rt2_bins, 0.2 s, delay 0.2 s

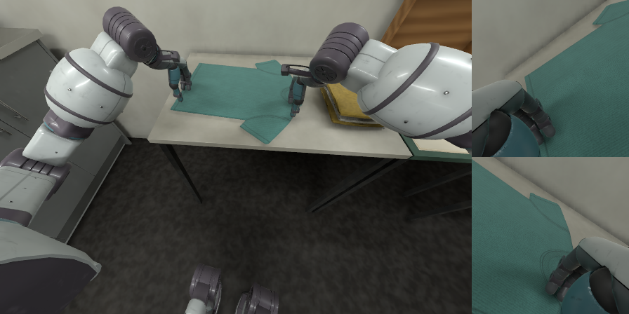R 765 -43 28, 0 -1 -100, 99 13 0, 50, tips 21 23 153, 30 93 155, 6 93 154. L 718 383 33, 0 0 -100, -99 -12 0, 50, tips 22 -23 153, 30 -94 155, 6 -93 154. Base. Head 17 57. Camera 246 20 411, 52 16 -84, 29 -96 0

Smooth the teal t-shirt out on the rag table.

0 128 128 128 128 128 128 147 128 128 128 128 128 128 128 128 128 128 128 128 128 128 128 147 128 128 128 128 128 128 128 128 128 128 128 128 128 128
